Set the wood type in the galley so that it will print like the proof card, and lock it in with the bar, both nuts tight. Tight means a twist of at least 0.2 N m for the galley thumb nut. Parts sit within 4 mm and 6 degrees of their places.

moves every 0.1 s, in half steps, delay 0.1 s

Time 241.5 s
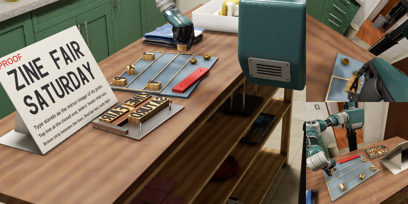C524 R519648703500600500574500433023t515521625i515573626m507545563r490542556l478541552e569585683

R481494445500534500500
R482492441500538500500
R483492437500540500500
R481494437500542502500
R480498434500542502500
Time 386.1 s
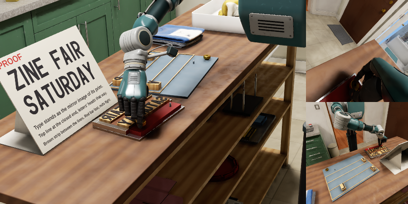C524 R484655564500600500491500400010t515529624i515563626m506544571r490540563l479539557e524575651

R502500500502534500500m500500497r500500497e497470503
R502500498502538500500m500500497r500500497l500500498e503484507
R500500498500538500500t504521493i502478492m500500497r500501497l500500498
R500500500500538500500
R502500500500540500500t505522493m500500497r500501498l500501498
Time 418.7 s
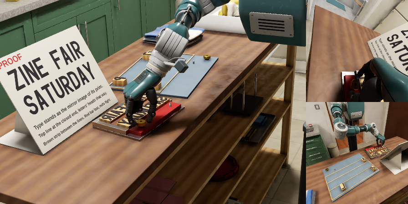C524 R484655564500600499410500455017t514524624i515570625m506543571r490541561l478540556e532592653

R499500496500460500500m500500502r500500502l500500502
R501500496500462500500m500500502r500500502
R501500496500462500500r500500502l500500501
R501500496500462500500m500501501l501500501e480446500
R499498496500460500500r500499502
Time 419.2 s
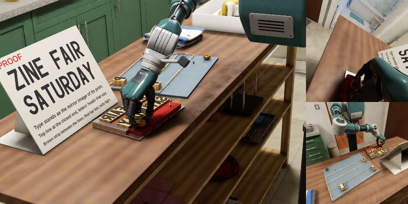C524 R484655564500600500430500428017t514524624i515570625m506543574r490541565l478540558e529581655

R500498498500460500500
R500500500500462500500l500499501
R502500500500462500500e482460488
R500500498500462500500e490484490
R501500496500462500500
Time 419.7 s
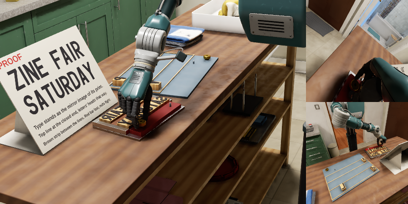C524 R484655564500600500458500409018t514524624i515570625m506544574r490540566l479539560e524570652

R501500496500462500500
R503502497500460500500
R503500497500462500500
R502500498500476500500
R500500498500490500500
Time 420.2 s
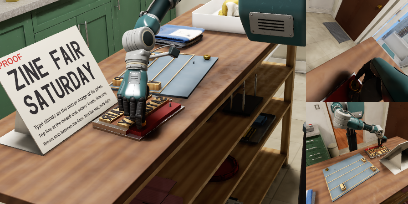C524 R484655564500600500490500401018t514524624i515570625m506544574r490540566l479539560e524575651

hold
Rt501502500
Rt501504500i500497500
hold
Rt500504500
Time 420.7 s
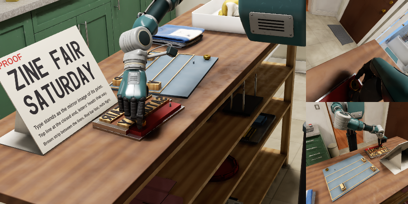C524 R484655564500600500491500400015t515527624i515569625m506544574r490540566l479539560e524575651

Rt500499500i500497500
hold
Ri500497500
Ri500497500
R502500498500502500500i500497500
R502500498500514500500t500501500i500501500
R500500498502530500500t501509498i501493498m500500499r500500499l500500499
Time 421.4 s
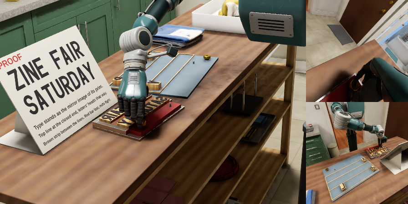C524 R484655564500600499490499400013t515526624i515565625m506544574r490540566l479539560e524575651

R500500498502538500500t501517496i502485496m500500497r500500497l501500497
R503500497500538500500t502520494i503480493e501484506
R503498497500538500500m500500497r500500497l501501497
R502498498500540500500t503521493i503480493m500500497r500500497l501500497
R503498497500540500500m500500497r500500497l500500498
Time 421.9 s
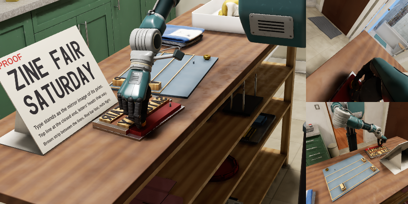C524 R484655564500600500460500408010t514529624i516563625m507544570r490540563l479539556e524571652

R503500497500540500500m500500497r500500497l500500498
R503498497500540500500
R501498496500540500500m500500497r500501497l500501498
R501500496500538500500
R502500498500538500500t505520494m500500497l500501498
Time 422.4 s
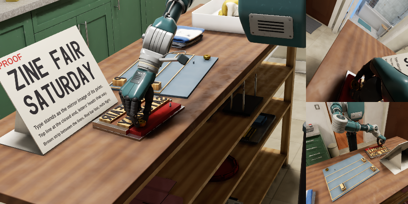C524 R484655564500600500431500427010t514529624i516563625m507544566r491540558l479540553e529583655

R503500497500540500500r499501499
R501500496502540500500
R501500496502538500500m500501499r499501499l500501499
R501500496500536500500e501528484
R503500497500524500500
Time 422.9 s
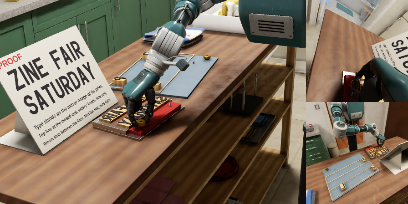C524 R484655564500600500411500454010t515529624i516563625m507545563r490541557l478541551e532593653

Rr500502499
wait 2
Rt501511497i501490497r500499500
Rt500499500i500499500
Ri500501500
R501500496t500498500i500501500
Rt501498500i501501500
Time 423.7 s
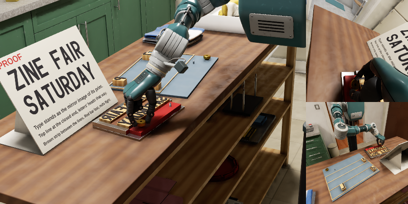C524 R484655563500600499408500461014t515527624i516566626m507545563r490542556l478542551e532594652

Rt501497500i501502500
Ri500503500
Rt500498500m500499503r500499502l500499502
Rm500499507r500499506l500498505
Ri499501500m500498507r500499506l500499504
R500500498500492500500m500500506r500499503
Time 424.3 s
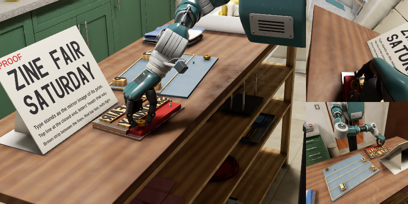C524 R484655563500600500408500461017t515524624i516569626m507544568r490541560l478540554e532594652

R500500498500478500500m500500502r500500502l501500502
R500498498500466500500m500500502r500500502
R500498498500462500500m499500502l500500502
R500500498500462500500r500500502l500500502
R502500498500462500500m500501502r500500502
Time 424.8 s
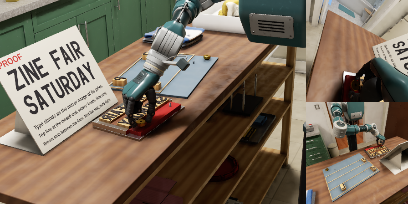C524 R484655564500600500419500441018t515524624i515570626m506543573r490541564l478540557e531588654

R502500498500460500500r500500502e483448502
R500500498500460500500m500500501l500500501
R501498496500462500500
R501498496500462500500l500499501
R502498498500462500500
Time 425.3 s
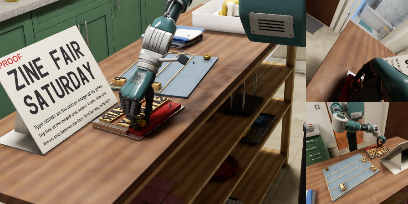C524 R484655564500600500444500417018t515524624i515570626m506543574r490540566l478540559e526575654

R500500500500462500500e484466488
R500500500500462500500e492492492
R500500498500460498500
R501500496500460500500
R503500495500462500500
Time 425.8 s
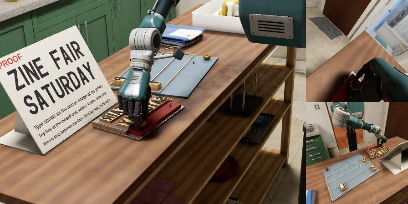C524 R484655564500600500474500403018t515524624i515570626m506543574r490540566l478539559e523572652

R505502497500470500500
R502500498500482500500
hold
hold
Rt500504500i500494500
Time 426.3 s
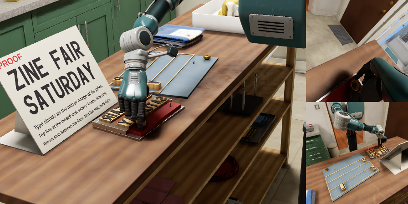C524 R484655564500600499492500400018t515524624i515570626m506543574r490540566l478539559e524576651

hold
Rt500504500i500494500
Rt500504500i500499499
Rt499500500i500497499
Rt500508498i501489497m500500499r500500499l501500499
Rt501515495i502482494m500500497r500500497l501500497
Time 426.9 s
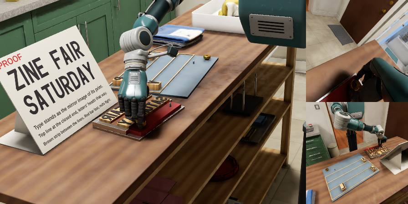C524 R484655564500600500492500400010t515528624i515564625m506543574r490540565l479539559e524576651

Rt502520493i504478492
R500498498500508500500m500500497r500500497l501500497
R500498498502524500500m500500497r500500497l501501497e496472501
R502498498502534500500m500500497
R503498497500538500500m500500497r500500497l500500498e501480504
R503500497500538500500t503519494m500500497l500500498e508500510
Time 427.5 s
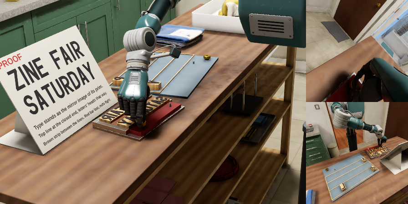C524 R484655564500600500476500403009t514529624i516563625m506544569r490540561l480540554e523571652

R502498498500540500500m500500497r500501497
R503498497500540500500
R503498497500540500500t504520494m500500497r500501498l500501499
R503498497500540500500
R500498498500540500500
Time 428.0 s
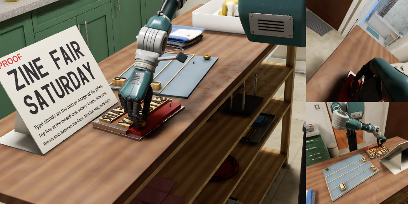C524 R484655564500600500445500417010t514529624i516563625m506544564r490541557l479540552e527578655

R500498498500538500500t505520494m500501499r499501499l500501499
R501498496500538500500e513540497
R501498496502540500500
R501498496502540500500
R501498496500540500500
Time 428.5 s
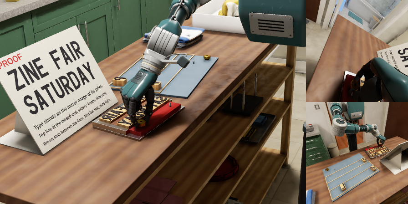C524 R484655564500600500420500440010t516529624i516563625m506545563r490542556l478541551e531589654

R501498496500538500500
R501498496500530500500
R501498496500516500500
hold
hold
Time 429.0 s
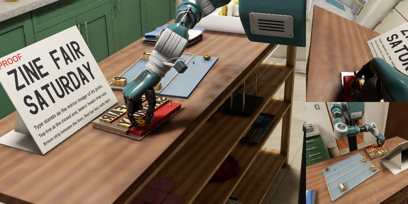C524 R484655564500600499408500461010t516529624i516563625m506545563r490542556l478541551e533595652

Rt502516495i501485495r500501499
Rt501505499i500495499r500501500
Rt500499500i501500500r500499500
Rt500499500i501501500r500499500
Rt500499500i500502500
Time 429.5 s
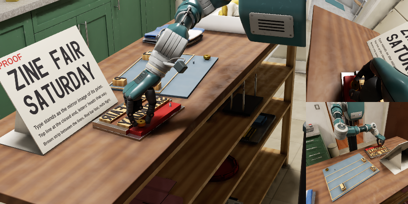C524 R484655564500600499408500461013t516527624i516564625m506545563r490542556l478542551e532595652

Rt500498500i500502500
Rt500497500i500503500
hold
Rt500499500i500502500m500499505r500499504l500499501
Ri499502500m500499506l500498505
R502500498502498500500m500500506r500499507l500499504
R502500498502486500500m500500506l500499503e494482507
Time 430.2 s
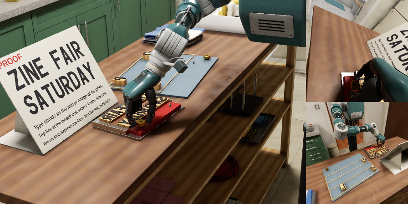C524 R484655563500600499408500461018t515524624i516569625m506544568r490541560l478540554e532595652

R500500498500472500500m500500502r500500504l501499504
R500500498500462500500m500500502r500500502l501499504
R500500498500460500500m500500502r500500502
R502500498500460500500
R500500498500462500500m500500502
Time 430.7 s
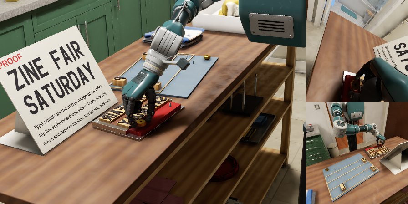C524 R484655564500600500422500438018t515524624i515570625m506543573r490540566l479539559e531587655

R500500498500462500500
R501500496500462500500e477444495
R501500496500460498500
R500500498500462498500
R500500500500462500500e482462488
